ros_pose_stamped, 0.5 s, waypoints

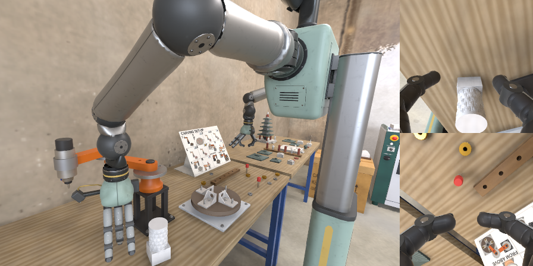R 394 -324 181, 0 0 -100, 63 78 0, 22, tips 0 -21 129, 23 101 130, 0 19 131, -23 102 129. L 314 583 140, 0 -1 -100, 90 -44 0, 61, tips 0 40 144, 23 -103 129, 0 -39 146, -23 -103 129. Base. Camera -128 801 496, 62 -76 -19, -77 -64 4
right_pose: {position: {x: 0.3935, y: -0.3235, z: 0.1811}, orientation: {x: -0.332, y: -0.943, z: 0.001, w: 0.002}}
right_gripper: {position: 0.0223}
right_thumb: {thumb_x: 0.0000, thumb_y: -0.0208, thumb_z: 0.1291}
right_index: {index_x: 0.0230, index_y: 0.1013, index_z: 0.1304}
right_middle: {middle_x: 0.0000, middle_y: 0.0192, middle_z: 0.1309}
right_ring: {ring_x: -0.0230, ring_y: 0.1024, ring_z: 0.1294}
left_pose: {position: {x: 0.3141, y: 0.5835, z: 0.1403}, orientation: {x: 0.849, y: 0.528, z: -0.001, w: 0.003}}
left_gripper: {position: 0.0613}
left_thumb: {thumb_x: 0.0000, thumb_y: 0.0404, thumb_z: 0.1443}
left_index: {index_x: 0.0230, index_y: -0.1027, index_z: 0.1290}
left_middle: {middle_x: 0.0000, middle_y: -0.0386, middle_z: 0.1462}
left_ring: {ring_x: -0.0230, ring_y: -0.1029, ring_z: 0.1288}
base: {forward: 0.0000, left: 0.0000, turn_left: 0.000}

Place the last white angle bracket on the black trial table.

right_pose: {position: {x: 0.3930, y: -0.3238, z: 0.1784}, orientation: {x: -0.332, y: -0.943, z: 0.000, w: 0.002}}
right_gripper: {position: 0.0226}
right_thumb: {thumb_x: 0.0000, thumb_y: -0.0209, thumb_z: 0.1290}
right_index: {index_x: 0.0230, index_y: 0.1028, index_z: 0.1290}
right_middle: {middle_x: 0.0000, middle_y: 0.0200, middle_z: 0.1309}
right_ring: {ring_x: -0.0230, ring_y: 0.1018, ring_z: 0.1294}
left_pose: {position: {x: 0.3150, y: 0.5893, z: 0.1354}, orientation: {x: 0.850, y: 0.527, z: 0.001, w: 0.001}}
left_gripper: {position: 0.0626}
left_thumb: {thumb_x: 0.0000, thumb_y: 0.0408, thumb_z: 0.1444}
left_index: {index_x: 0.0230, index_y: -0.1026, index_z: 0.1291}
left_middle: {middle_x: 0.0000, middle_y: -0.0396, middle_z: 0.1461}
left_ring: {ring_x: -0.0230, ring_y: -0.1022, ring_z: 0.1293}
base: {forward: -0.0001, left: 0.0002, turn_left: 0.000}
